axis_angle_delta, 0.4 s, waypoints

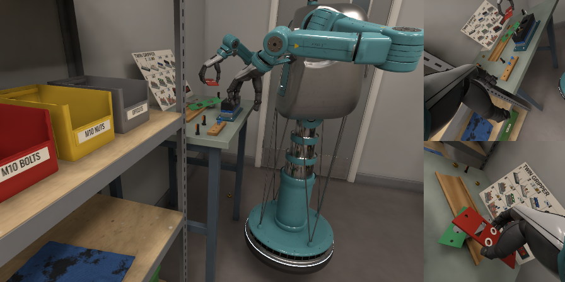R 480 -180 978, 0 0 -100, 95 31 0, 52, tips 15 13 125, 24 80 126, 7 80 125. L 289 379 1003, 0 0 -100, -80 60 0, 70, tips 15 -4 124, 21 -89 125, 4 -89 125. Base. Camera 289 1226 1210, 11 -92 -37, -99 -13 3

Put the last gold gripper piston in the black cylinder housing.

right position: -0.2 0.2 0.0; rotation: 0.00 0.00 -1.00 1.5; gripper: 3.7; thumb: 0.0 0.7 0.0; index: -0.1 -0.3 0.0; middle: 0.0 -0.4 -0.1
left position: 0.0 0.0 0.0; gripper: 7.0; thumb: 0.0 -0.1 0.0; index: 0.0 -0.1 0.0; middle: 0.0 -0.1 0.0
base: 0.0 0.0 0.0
